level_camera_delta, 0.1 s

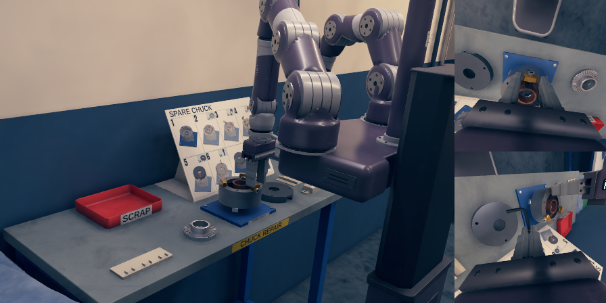R 194 473 1482, -47 71 -53, -47 -71 -53, 5. L 120 501 1312, 0 100 0, -67 0 -74, 38. Base. Camera 616, 2 30 95, 100 -7 0

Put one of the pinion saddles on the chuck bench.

R500500500500500500495 L499504501500500500503
